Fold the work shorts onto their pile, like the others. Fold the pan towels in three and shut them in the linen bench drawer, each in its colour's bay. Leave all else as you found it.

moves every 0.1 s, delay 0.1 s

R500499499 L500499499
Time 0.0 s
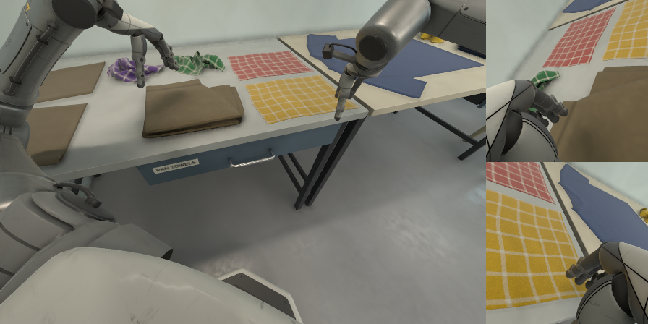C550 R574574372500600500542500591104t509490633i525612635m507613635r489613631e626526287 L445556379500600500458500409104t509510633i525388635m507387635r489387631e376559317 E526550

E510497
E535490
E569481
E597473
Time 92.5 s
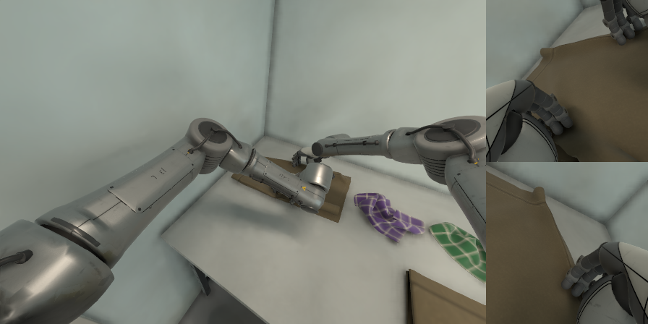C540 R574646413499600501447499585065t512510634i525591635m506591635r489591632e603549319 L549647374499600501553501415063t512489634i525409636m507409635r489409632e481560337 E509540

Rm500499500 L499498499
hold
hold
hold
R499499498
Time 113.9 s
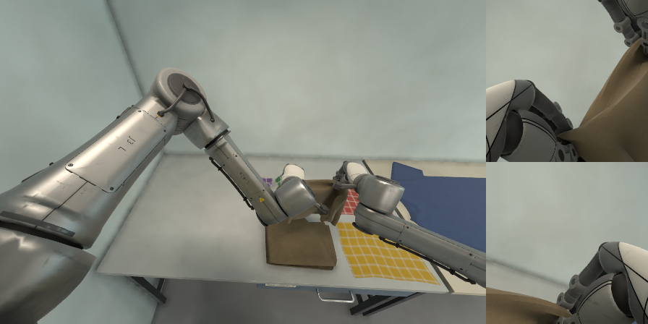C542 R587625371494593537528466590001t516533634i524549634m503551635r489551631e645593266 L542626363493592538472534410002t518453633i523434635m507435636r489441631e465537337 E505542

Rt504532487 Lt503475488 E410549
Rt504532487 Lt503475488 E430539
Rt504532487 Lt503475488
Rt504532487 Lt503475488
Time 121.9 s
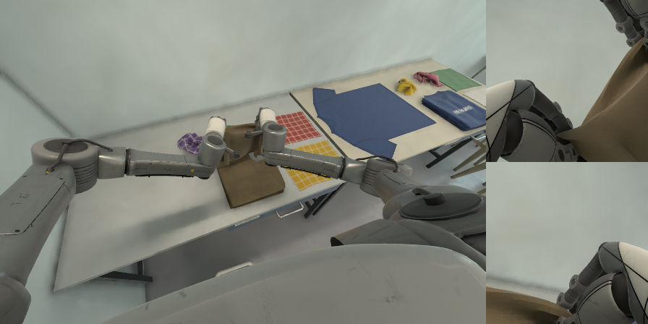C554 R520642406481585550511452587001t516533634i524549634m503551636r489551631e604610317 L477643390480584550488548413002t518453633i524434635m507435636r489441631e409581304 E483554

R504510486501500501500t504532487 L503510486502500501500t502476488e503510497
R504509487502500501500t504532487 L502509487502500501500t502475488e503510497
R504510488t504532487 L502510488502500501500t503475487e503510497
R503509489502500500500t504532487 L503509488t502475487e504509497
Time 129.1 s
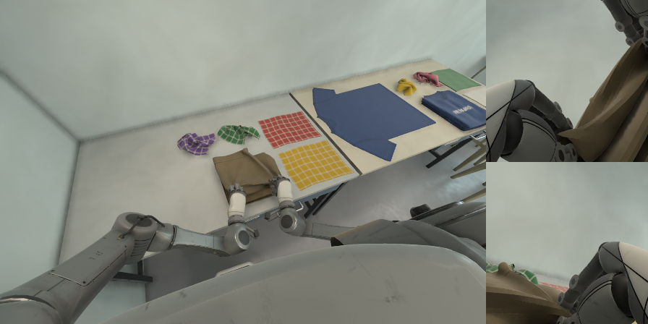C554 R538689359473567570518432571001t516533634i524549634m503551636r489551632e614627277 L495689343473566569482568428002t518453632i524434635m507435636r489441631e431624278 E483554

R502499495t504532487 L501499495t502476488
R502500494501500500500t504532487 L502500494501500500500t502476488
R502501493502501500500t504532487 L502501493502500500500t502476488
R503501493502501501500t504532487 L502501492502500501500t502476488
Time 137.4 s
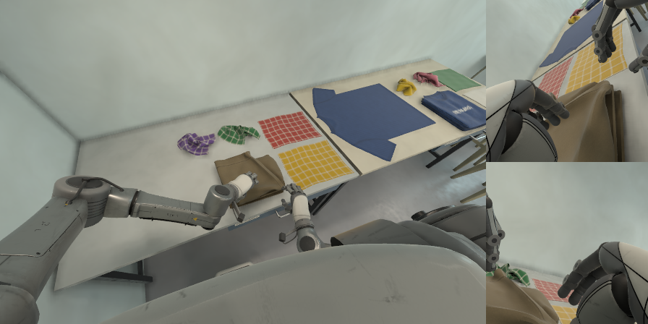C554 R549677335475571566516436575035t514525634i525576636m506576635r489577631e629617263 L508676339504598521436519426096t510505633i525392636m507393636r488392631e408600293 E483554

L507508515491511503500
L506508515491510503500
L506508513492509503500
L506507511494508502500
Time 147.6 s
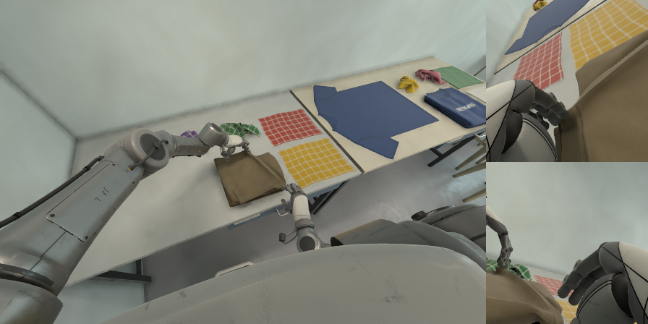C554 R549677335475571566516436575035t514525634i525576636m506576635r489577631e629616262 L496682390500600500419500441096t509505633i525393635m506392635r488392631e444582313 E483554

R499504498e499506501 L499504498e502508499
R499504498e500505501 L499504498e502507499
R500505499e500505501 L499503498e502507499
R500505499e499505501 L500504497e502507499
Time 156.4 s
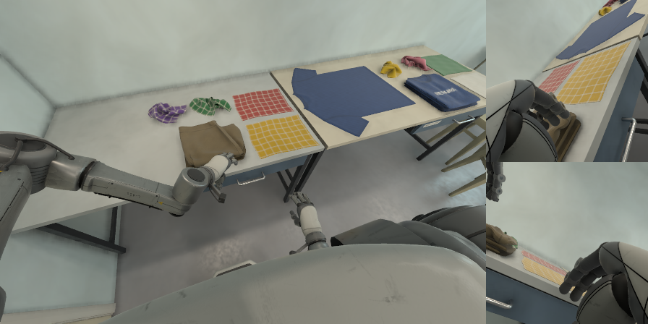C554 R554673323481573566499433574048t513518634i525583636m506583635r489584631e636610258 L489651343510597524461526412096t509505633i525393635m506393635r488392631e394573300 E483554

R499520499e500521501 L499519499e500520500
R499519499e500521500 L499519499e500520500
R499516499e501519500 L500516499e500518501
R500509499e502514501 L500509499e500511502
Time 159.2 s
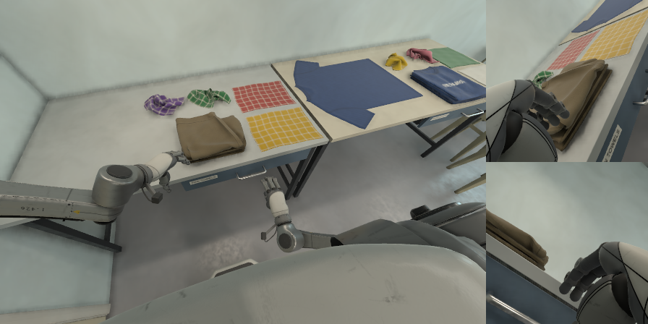C554 R528677345476552582488415551048t513518634i525583636m506583635r489584631e615627273 L446637333506598518469519407096t509505633i525393635m506393635r488392631e364549272 E483554

R487503511504498499500 L477494493499499501500e489488481
R489502510503499500500 L481494494499499501500e492486486
R492502507502499500500 L487495496499499500500e496491490
R495501504502499500500 L492497497e497495493
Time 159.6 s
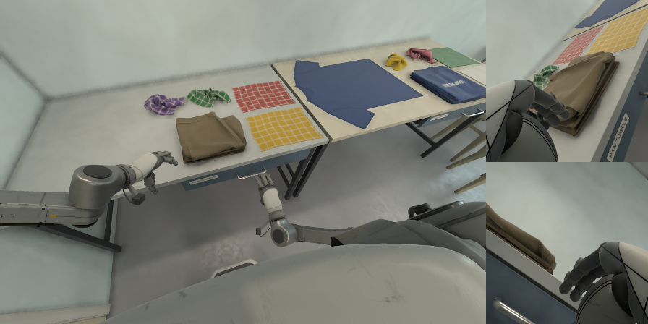C554 R522678350474548584486412546048t513518634i525583636m506583635r489584631e609630278 L436634331505598518470518406096t509505633i525393635m506393635r488392631e360544264 E483554

L496499499
L499499499
hold
hold
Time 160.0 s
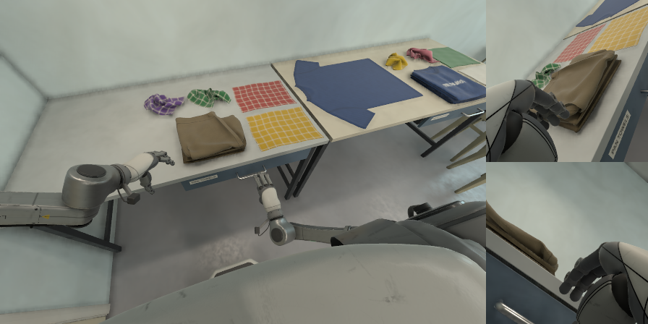C554 R521678350473547584486412545048t513518634i525583636m506583635r489584631e608630279 L435634330505598517470518406096t509505633i525393635m506393635r488392631e359542261 E483554

hold
hold
R501500500 L502499500
R502500500
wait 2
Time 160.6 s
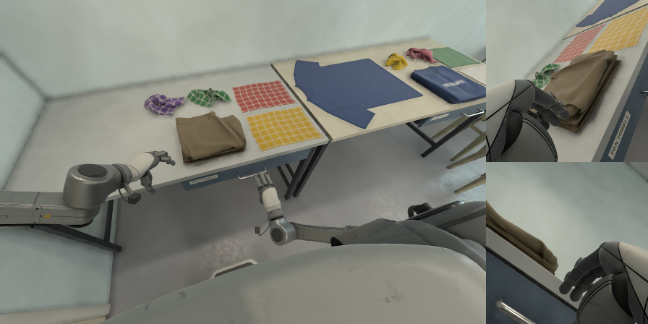C554 R521679351473547584486412545048t513518634i525583636m506583635r489584631e608630279 L435634330505598517470518406096t509505633i525393635m506393635r488392631e359542262 E483554

hold
R500499500t501504500i500496500m500497500r500497500
R499500501t501506500i500494500m500496500r500495500
R498501503m500496500r500495500
R498501504t500501500i500499500m500499500r500496500
R498501505t500506499i500496499m500498500
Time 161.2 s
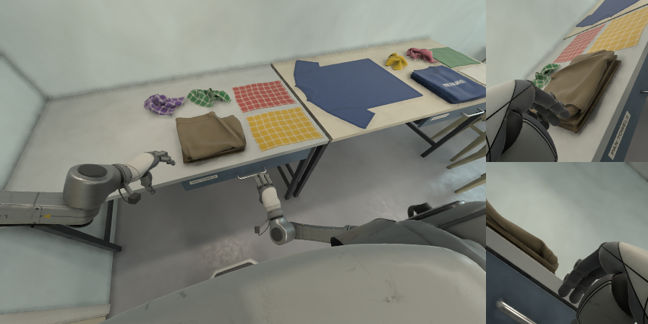C554 R521679351473547584486412545039t514523634i525577636m506579635r489579631e607630280 L435634330505598517470518406096t509505633i525393635m506393635r488392631e359542262 E483554

R498502505t500500501i500499500m500499500
R498502504t500502500i500498500r500499500
R498502504t500510498i499494499m500497500
R498502504t500501500i500501500m500498501
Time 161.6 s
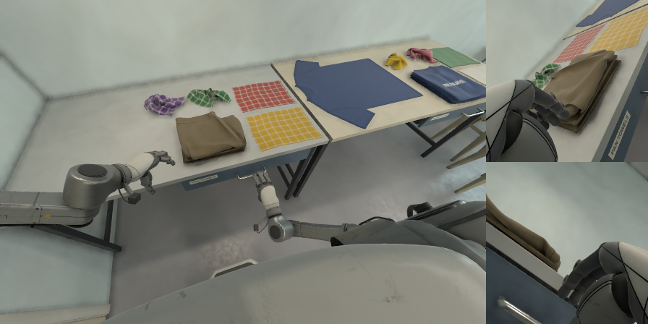C554 R520680354473547584486412544035t514525634i525576635m506578635r489577631e605631281 L435634330505598517470518406096t509505633i525393635m506393635r488392631e359542262 E483554

R498502504t500498500i500502500m500499500
R498502504
R498502504
R498502504
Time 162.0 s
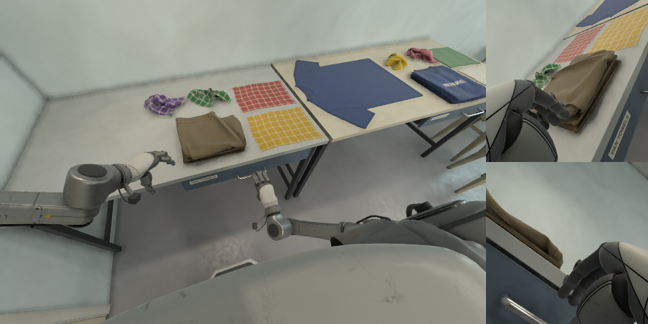C554 R519681356473547584486412544033t515526634i525576635m506576635r489576631e604631282 L435634330505598517470518406096t509505633i525393635m506393635r488392631e359542262 E483554

R498502504
R498501504
R498501504
R498502504
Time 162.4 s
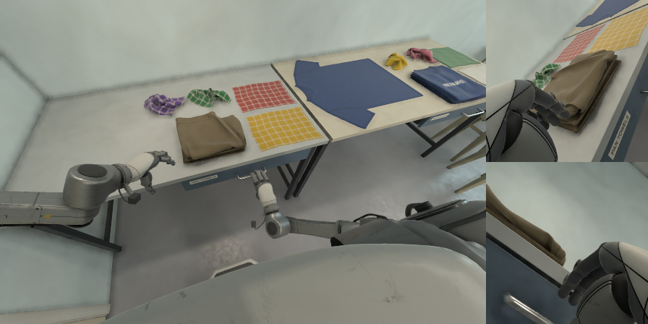C554 R518682358473547584486412544034t515526634i525576635m506576635r489576631e602632283 L435634330505598517470518406096t509505633i525393635m506393635r488392631e359542262 E483554

R498502504
R498502504
R498502504
R498502504
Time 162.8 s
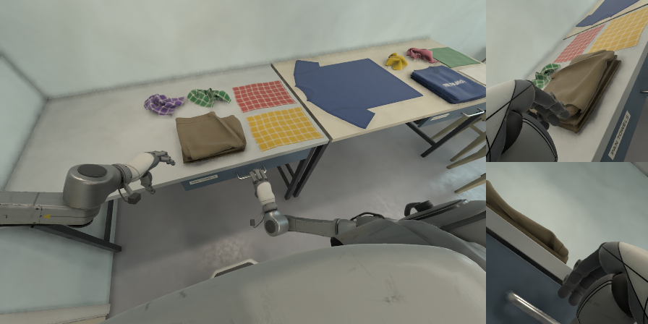C554 R517683360473547584486412544034t515526634i525576635m506576635r489576631e600632285 L435634330505598517470518406096t509505633i525393635m506393635r488392631e359542262 E483554

R498502504
R498501504
R499502503
R499502504
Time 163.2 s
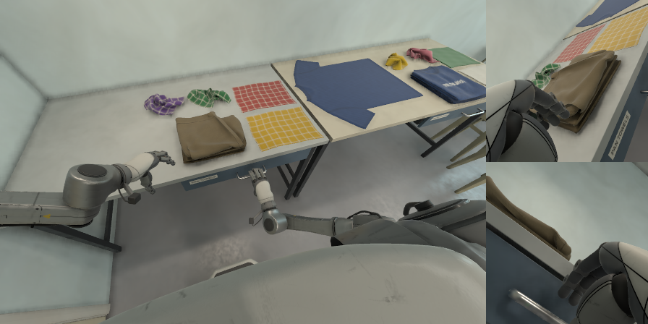C554 R515684362473547584486412544034t515526634i525576635m506576635r489576631e598633286 L435634330505598517470518406096t509505633i525393635m506393635r488392631e359542262 E483554

R498502504
R497501504
R498501504
R498501505
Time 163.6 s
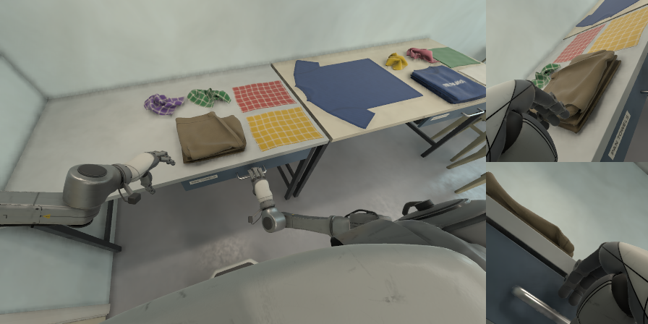C554 R515686364473547584486412544034t515526634i525576635m506576635r489576631e596633287 L435634330505598517470518406096t509505633i525393635m506393635r488392631e359542262 E483554

R498502504
R498502503
R499502503
R499501504
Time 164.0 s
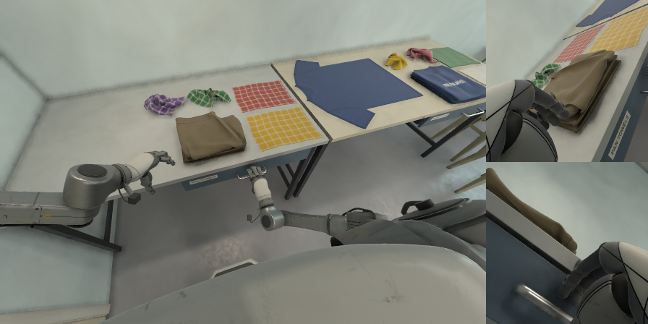C554 R514687366473547584486412544034t515526634i525576635m506576635r489576631e594634288 L435634330505598517470518406096t509505633i525393635m506393635r488392631e359542262 E483554

R499501503
R499500502
hold
hold
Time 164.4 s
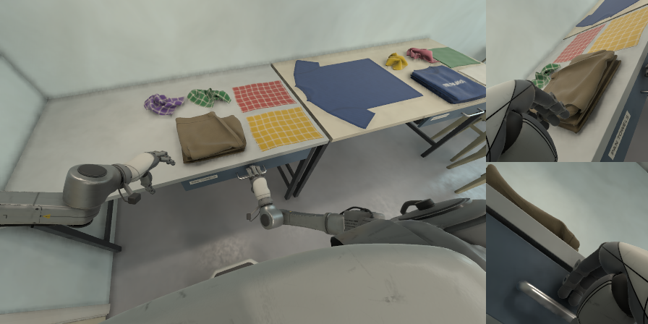C554 R513687367473547584486412544034t515526634i525576635m506576635r489576631e593634289 L435634330505598517470518406096t509505633i525393635m506393635r488392631e359542262 E483554

Rt500499500
Rt500503500i500497500m500497500r500496500
Rt501504500i500496500m500496500r500495500
Ri500496500m500496500r500495500
Rt500503500i500496500m500496500r500495500
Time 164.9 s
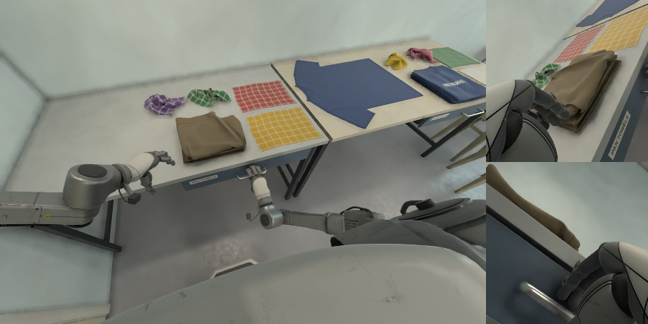C554 R513687367473547584486412545028t515529634i525573635m506573635r489572631e593634289 L435634330505598517470518406096t509505633i525393635m506393635r488392631e359542262 E483554

Rt500503500i500496500m500496500r500495500
Ri500496500m500496500r500495500
Rt500503500i500496500m500496500r500495500
Rt500503500i500496500m500496500r500495500
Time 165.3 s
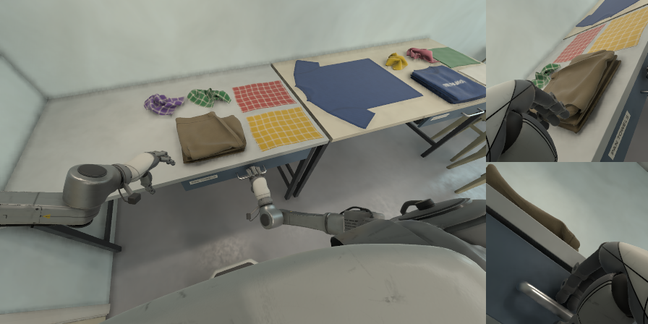C554 R513687367473547584486412545020t515532634i525568635m506568635r489566631e593634289 L435634330505598517470518406096t509505633i525393635m506393635r488392631e359542262 E483554

Rt500503500i500496500m500496500r500495500
Rt500503500i500495500m500496500r500495500
Rt501504500i500495500m500496500r500495500
Rt500499500i500495500m500496500r500495500
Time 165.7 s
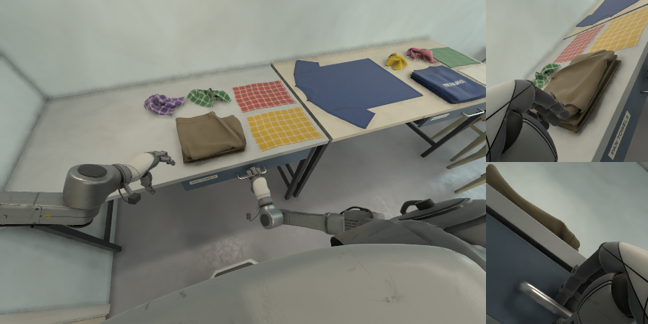C554 R513687367473547584486412545012t516534634i525562635m506563635r489560631e593634289 L435634330505598517470518406096t509505633i525393635m506393635r488392631e359542262 E483554

Ri500495500m500496500r500496500
Ri500495500m500496500
Ri500496500m500495500
Rt501507499i499497499m500499500
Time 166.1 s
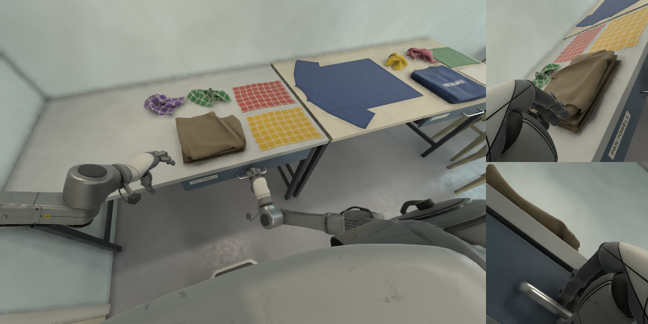C554 R513687367473547584486412545008t516533634i525556636m506558635r489556631e593634289 L435634330505598517470518406096t509505633i525393635m506393635r488392631e359542262 E483554

Rt502520495i498491496m500496498
Rt500503500i500499500m500499500r500499500
Rt501512496i499494498m500497499r500497499
Rt502522492i498488495m500495498r500495498
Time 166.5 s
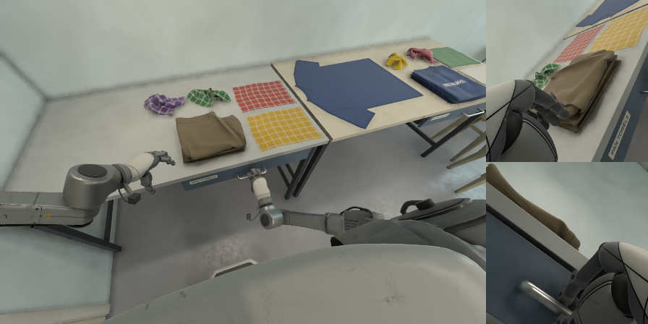C554 R513688367473547584486412545001t516536634i524553635m506554635r489555632e593634289 L435634330505598517470518406096t509505633i525393635m506393635r488392631e359542261 E483554

Rt503529487i497485492m500493496r500495498
Rt503528488
Rt503529488i496486494m499495498
Rt503527489i499485494r500496498
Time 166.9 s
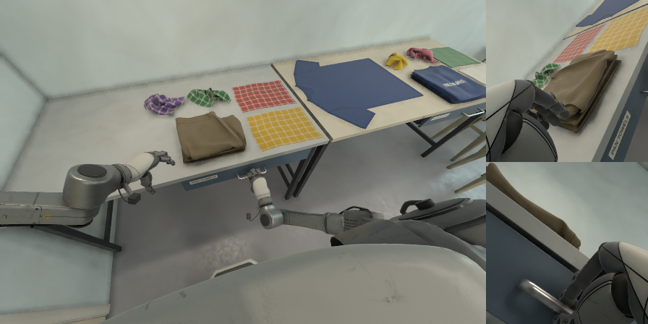C554 R513688367473547584486412545000t517539633i522551634m507551633r489554631e593634289 L435634330505598517470518406096t509505633i525393635m506393635r488392631e359542261 E483554

Rt502527488
Rt503528488m500497498
Rt503528488i497483492
Rt502528488
Rt502528488
Rt502528488
Rt502528488
Rt502528488m500498499
Rt502528488
Rt502528488
Rt502528488
Rt502528488
R501497497t503528488i497484492m500496497
R502497495t503528488
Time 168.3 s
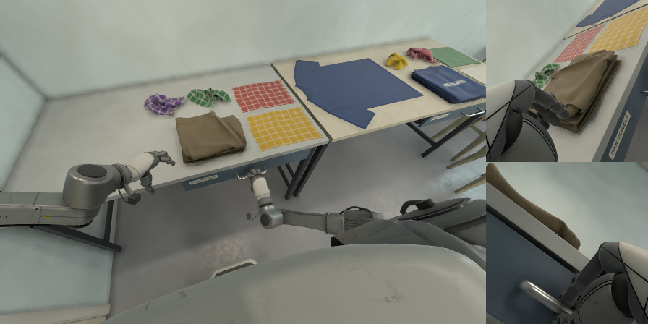C554 R513688367473547584486412544000t517538633i523552635m506550633r489553631e593634289 L435634330505598517470518406096t509505633i525393635m506393635r488392631e359542261 E483554

R502497492t503528488
R503497489t503528488m500496498
R504497487t503528488i497485493
R504497486t503528488
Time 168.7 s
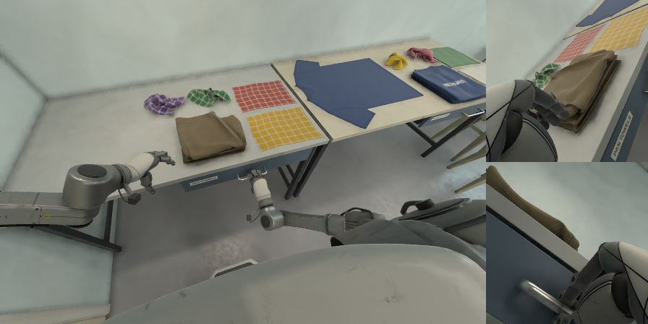C554 R513688365473547584486412545000t517538633i523551634m506550633r489553631e594634288 L435634330505598517470518406096t509505633i525393635m506393635r488392631e359542261 E483554

R504497485t503528488
R504497485t503528488
R504497485t503528488
R504497485t503528488
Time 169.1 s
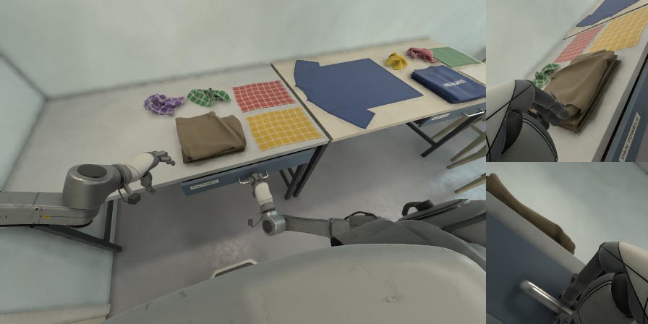C554 R515688360473547584486412545000t517538633i524551635m506550633r489553631e596634285 L435634330505598517470518406096t509505633i525393635m506393635r488392631e359542261 E483554

R504497484t503528488
R504497484t503528488
R504497485t503528488
R504497485t503528488
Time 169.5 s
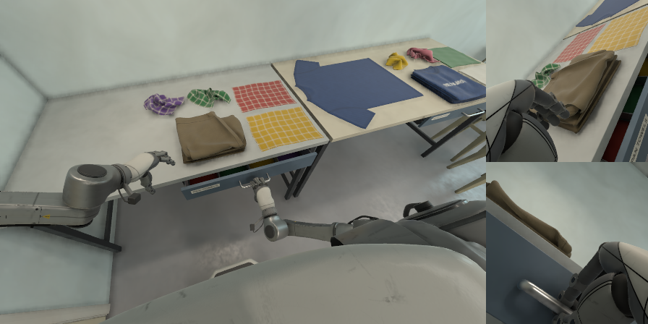C554 R517688354473547584486412545000t517538633i524551635m506550633r489553631e599634281 L435634330505598517470518406096t509505633i525393635m506393635r488392631e359542261 E483554

R504497485t503528488
R503497484t503528488
R503497484t503528488
R504497484t503528488
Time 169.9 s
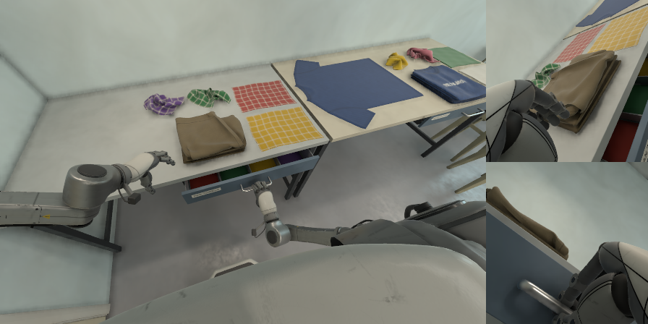C554 R518688350473547584486412545000t517538633i524551635m506550633r489553631e600634279 L435634330505598517470518406096t509505633i525393635m506393635r488392631e359542261 E483554

R503497484t503528488
R503497484t503528488
R503497484t503529488
R503497484t503528488
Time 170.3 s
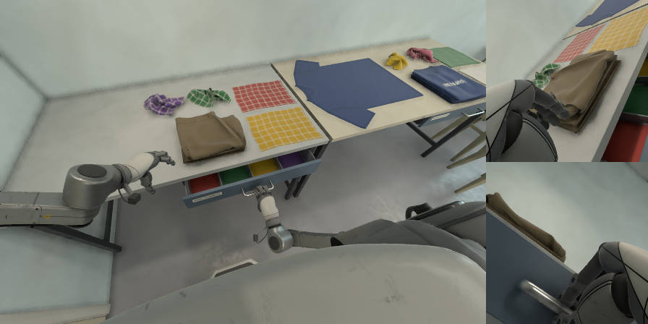C554 R520688345473547584486412544000t517538633i524551635m506550633r489553631e602634276 L435634330505598517470518406096t509505633i525393635m506393635r488392631e359542261 E483554

R503497485t503528488
R503497484t503529488
R503497484t503529488
R503497484t503529488
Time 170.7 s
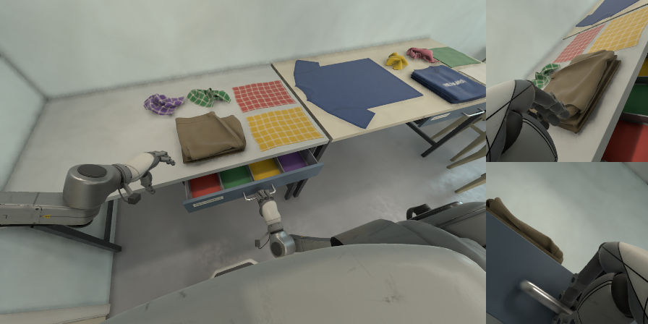C554 R522688340473547584486412544000t517538633i524551635m506550633r489553631e604633273 L435634330505598517470518406096t509505633i525393635m506393635r488392631e359542261 E483554

R503496484t503529488
R503497484t503529488
R503497484t503529488
R502497484t503529488
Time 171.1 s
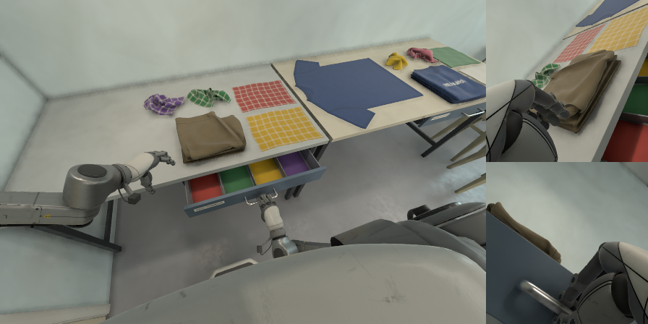C554 R523688334473547584486412544000t517538634i524551635m506549633r489553631e606633270 L435634330505598517470518406096t509505633i525393635m506393635r488392631e359542261 E483554

R502497484t503529488
R502497483t503529488
R502497483t503529488
R502496483t503529488
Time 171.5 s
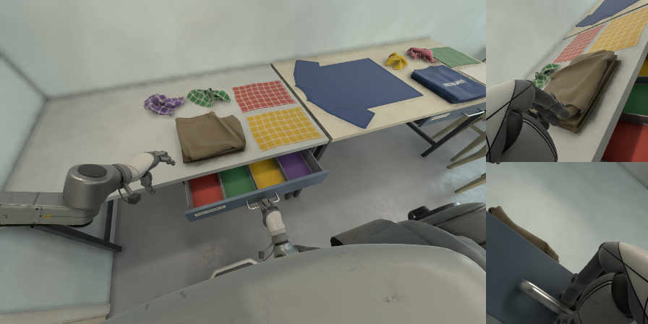C554 R525688329473547584486412544000t517538634i524551635m506549633r489553631e608632267 L435634330505598517470518406096t509505633i525393635m506393635r488392631e359542261 E483554

R502496484t503529488
R502497484t503529488
R502497484t503529488
R502497483t503529488
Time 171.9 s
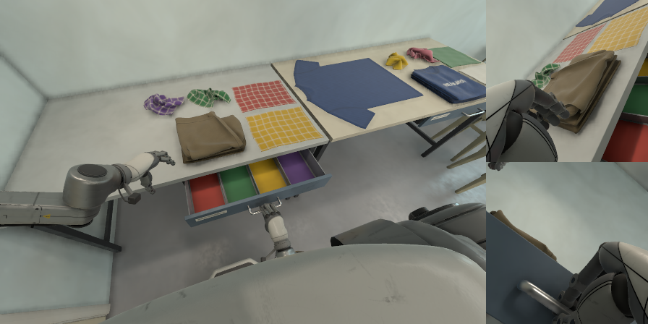C554 R527688324473547584486412544000t516538634i524551635m506549633r489553631e609632264 L435634330505598517470518406096t509505633i525393635m506393635r488392631e359542261 E483554

R502497484t503529488
R501497485t503529488
R501497487t503529488
R500497490t503529488
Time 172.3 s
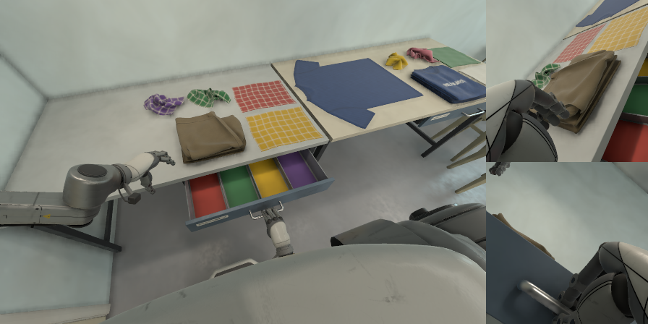C554 R528688319473547584486411544000t516538634i524551635m506549633r489553631e610631262 L435634330505598517470518406096t509505633i525393635m506393635r488392631e359542261 E483554

R499497493t503529488
Rt503529488
Rt503529488
Rt503529488
Rt503529488
R499497495t503529488
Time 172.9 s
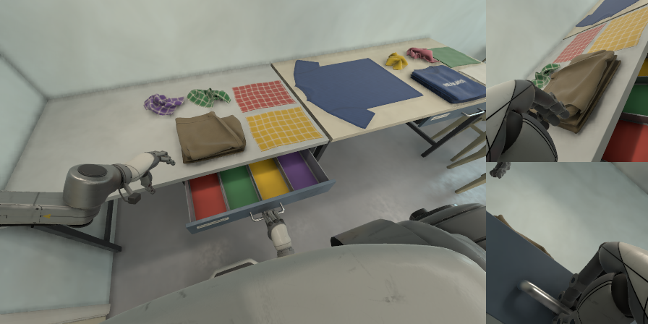C554 R529688318473547584486411544000t516538634i524551635m506549633r489553631e611631261 L435634330505598517470518406096t509505633i525393635m506393635r488392631e359542262 E483554

R499497493t503529488
R499497492t503529488
R500497491t503529488
R500497491t503529488
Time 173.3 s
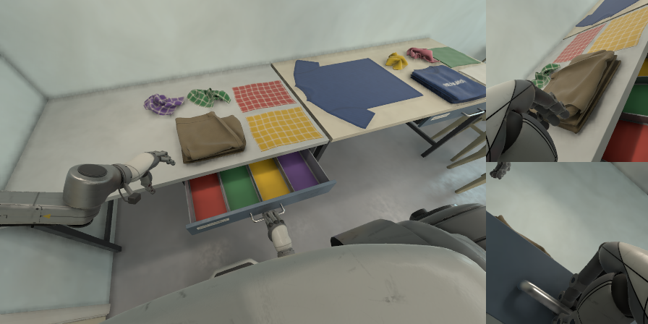C554 R529688317473547584486411544000t516538634i524551635m506549633r489553631e611631260 L435634330505598517470518406096t509505633i525393635m506393635r488392631e359542262 E483554

R500497490t503529488
R500497490t503529488
R500497490t503529488
R500497490t503529488
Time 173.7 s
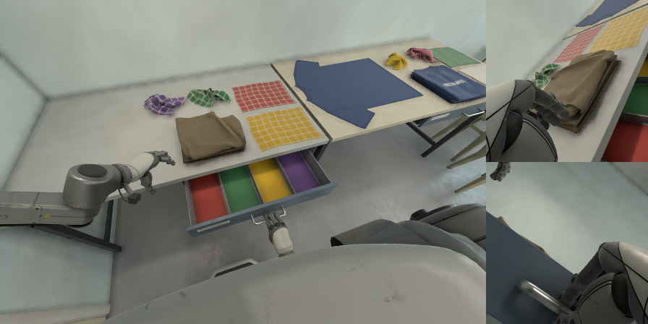C554 R530688314473547584486411544000t516538634i524551635m506549633r489553631e612631259 L435634330505598517470518406096t509505633i525393635m506393635r488392631e359542262 E483554

R500497490t503529488
R500496490t503529488
R500496490t503529488
R500497490t503529488
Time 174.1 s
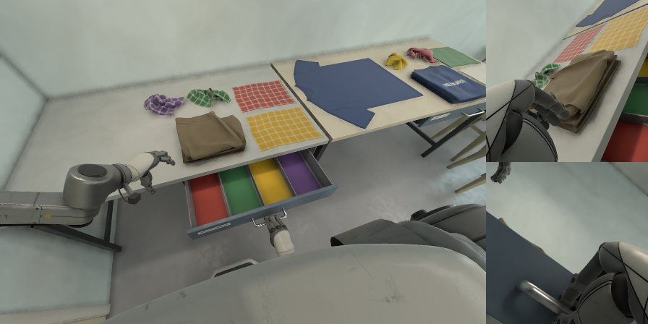C554 R531688312473547584486412544000t516538634i524551634m506549633r489553631e612631258 L435634330505598517470518406096t509505633i525393635m506393635r488392631e359542262 E483554

R500497490t503529488
R500497490t503529488
R501497490t503529488
R501497490t503529488
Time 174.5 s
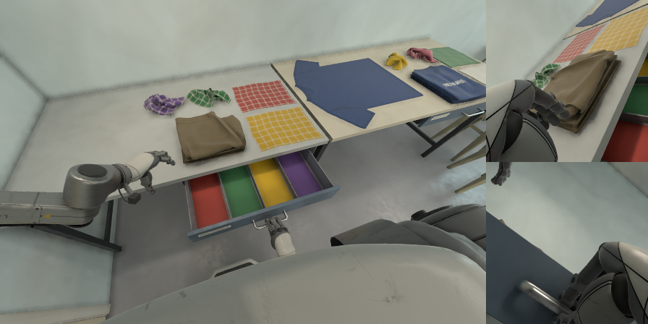C554 R532688310473546584486411544000t516538634i524551634m506549633r489553631e613630257 L435634330505598517470518406096t509505633i525393635m506393635r488392631e359542262 E483554

R501497490t503529488
R500497490t503529488
R500497490t503529488
R500497490t503529488
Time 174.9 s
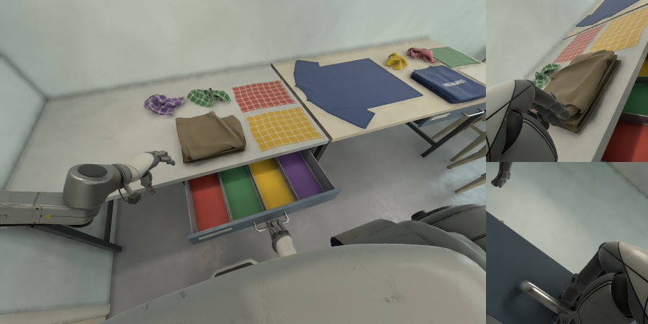C554 R533688307473547584486411544000t516538634i524551635m506549633r489553631e613630255 L435634330505598517470518406096t509505633i525393635m506393635r488392631e359542262 E483554

R501497490t503529488
R501497490t503529488
R501497490t503529488
R501497490t503529488
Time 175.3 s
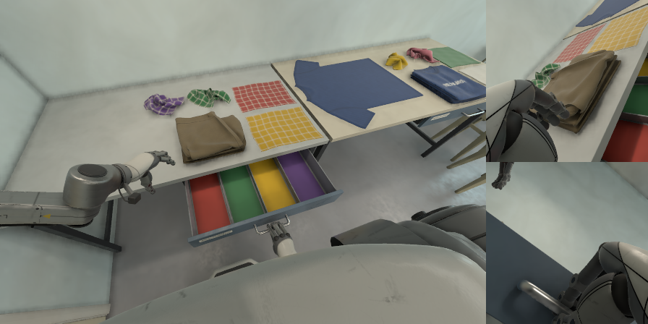C554 R533688305473547584486411544000t516538634i524551634m506549633r489553631e614630254 L435634330505598517470518406096t509505633i525393635m506393635r488392631e359542262 E483554

R501497490t503529488
R501497491t503529488
R501497491t503529488
R501496490t503529488
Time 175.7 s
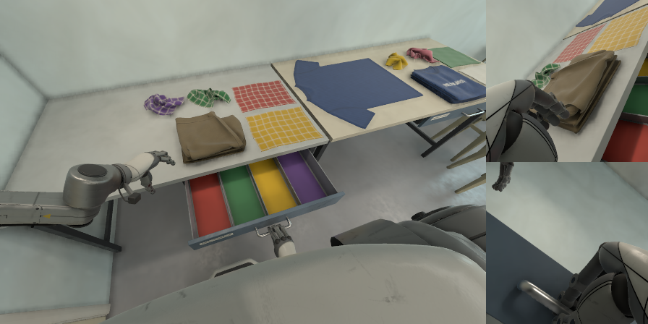C554 R534688302473546584486411544000t516538634i524551634m506549633r489553631e614629253 L435634330505598517470518406096t509505633i525393635m506393635r488392631e359542262 E483554

R501496490t503529488
R501497490t503529487
R501497490t503529487
R501496490t503529487
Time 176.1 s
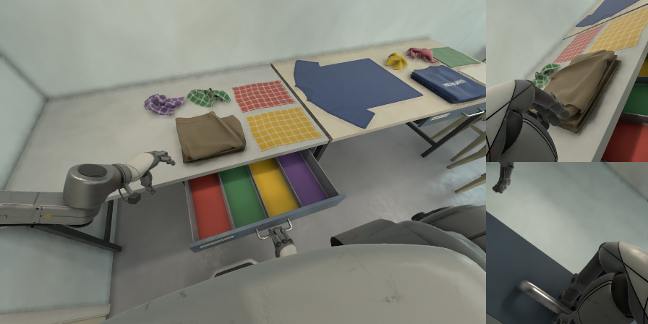C554 R535688300473546584486411544000t516538634i524551634m506549633r489553631e614629251 L435634330505598517470518406096t509505633i525393635m506393635r488392631e359542262 E483554

R501497490t503529488
R501497490t503529488i497486493
R501497490t503529487
R502497491t503529487
